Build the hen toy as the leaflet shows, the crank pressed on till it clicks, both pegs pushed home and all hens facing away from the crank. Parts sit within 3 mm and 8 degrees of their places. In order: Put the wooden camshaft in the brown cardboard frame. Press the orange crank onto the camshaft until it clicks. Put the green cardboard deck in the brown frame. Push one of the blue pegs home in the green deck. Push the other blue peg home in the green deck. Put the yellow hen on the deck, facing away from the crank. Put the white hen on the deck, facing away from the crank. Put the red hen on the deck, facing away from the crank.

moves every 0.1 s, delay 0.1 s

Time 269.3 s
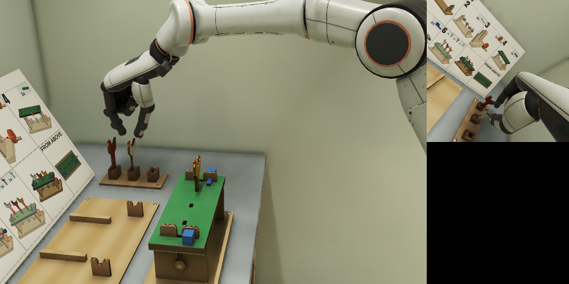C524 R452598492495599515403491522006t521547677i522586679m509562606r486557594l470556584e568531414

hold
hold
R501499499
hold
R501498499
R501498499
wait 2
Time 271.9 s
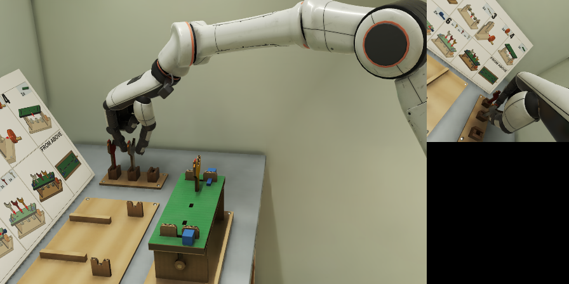C524 R452608491495599516403491522002t521550677i522584679m509562606r486557594l470556584e568531414

Rt500505500i501493500
Rt500505500i501493500
Rt500501499i501496499
Rt501504498i501494498m500499499r500500499
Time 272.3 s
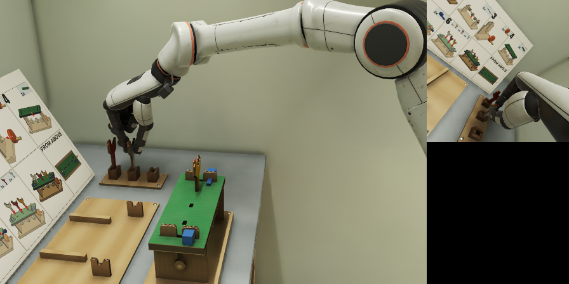C524 R452608491495599516403491522000t521554678i523578680m509562606r486557594l470556584e568531414

Rt501509497i501491496m500499495r500500496l500500497
Rt501514496i501495497l501501496
Rt501513496m500500495r500500496
Rt501511496m500500495r500500496l501501496
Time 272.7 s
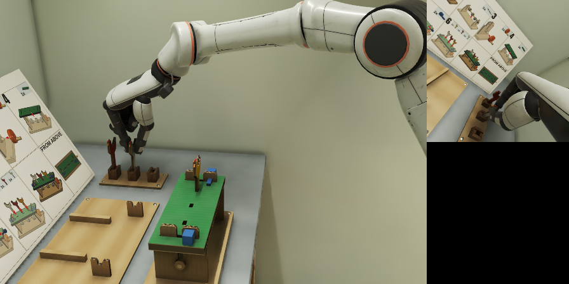C524 R452608491495599516403491522000t521554677i523576679m509561601r486557590l470556581e568531414

Rt501509497i501491496r500500496
Rt501507498m500500496r500501496l500501497
R500497500m500500496r500501496l500501497
R500496500
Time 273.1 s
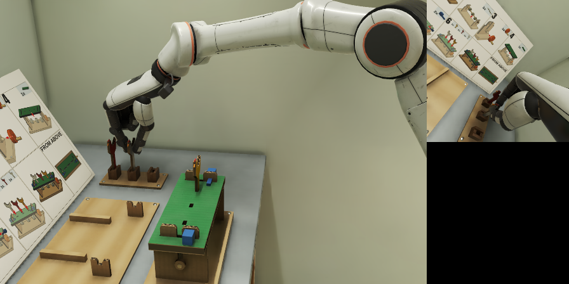C524 R452608491495599516403491522000t521555676i523578678m509562596r486557586l470557577e568531414

R501494499m500500496r499501496l500501497
R501491498m500500496l500501497
R501488498500500501500
R501487499m500501497r500502498l500501498
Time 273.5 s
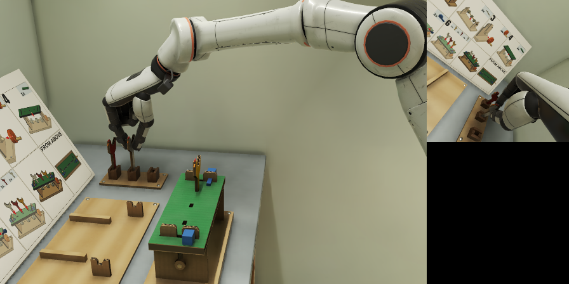C524 R452605491495599516403491522000t521555676i523577678m509562591r486558582l469559574e568531414

R501486500
R501484499501499500500
R502481499m500501499r499502499
R502477499500500500500
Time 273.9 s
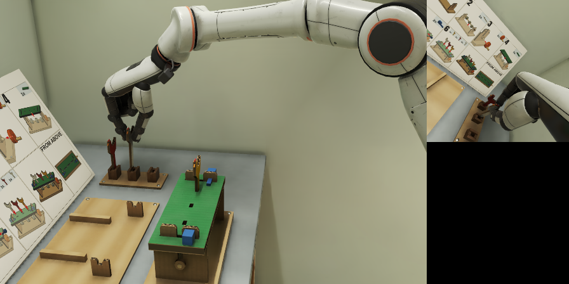C524 R452599491494598516403490521000t521555676i523577678m509563590r486560580l469560572e569530413

R501474500
R500471500
R501468498
R503467495
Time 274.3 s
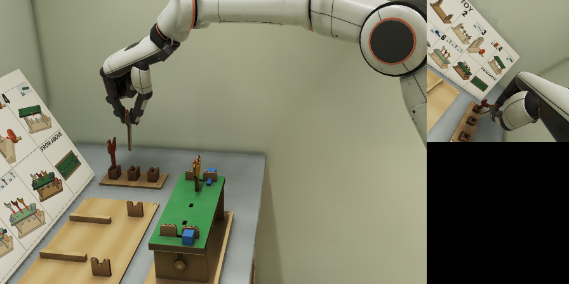C524 R452588491494598516403490522000t521555676i523577678m509564589r485561580l469560572e569530413

R506468490
R509473484
R511479478
R513487472
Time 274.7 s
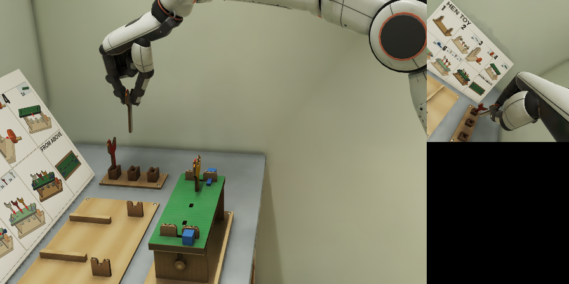C524 R455575486494598516403490522000t521555676i523577678m509564589r485561580l469560572e571528410

R513493469
R514496467
R515498467
R514498469
